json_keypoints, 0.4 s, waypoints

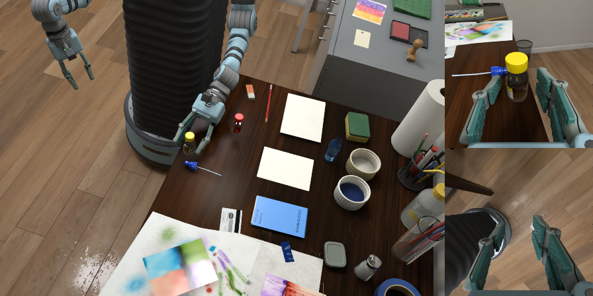R 499 -124 800, 0 26 -97, 74 -64 -17, 44. L 596 266 778, 91 -15 -39, -17 -99 0, 56. Camera 1280 483 1712, -60 -11 -79, -31 95 11
{"right": {"points": [499.2, -155.0, 915.9, 474.9, -103.6, 805.5, 522.5, -144.8, 794.4]}, "left": {"points": [487.0, 283.9, 824.9, 589.8, 228.0, 778.3, 602.5, 303.4, 778.6]}}

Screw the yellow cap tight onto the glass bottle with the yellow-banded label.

{"right": {"points": [499.2, -155.1, 916.0, 474.9, -103.6, 805.6, 522.5, -144.8, 794.4]}, "left": {"points": [487.5, 283.8, 824.5, 593.6, 247.7, 777.9, 599.7, 283.6, 778.0]}}
